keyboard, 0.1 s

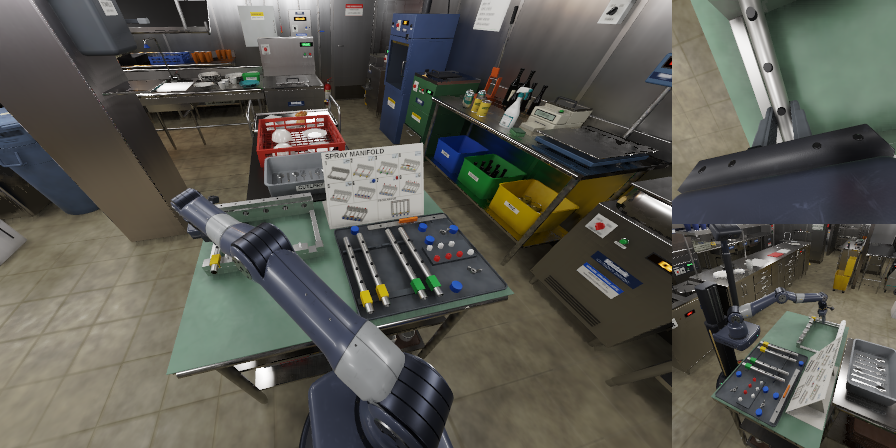R -418 607 545, -6 97 25, 98 0 22, 21. Base. Camera 656, 0 69 72, 100 0 0

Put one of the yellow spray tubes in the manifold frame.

> z12
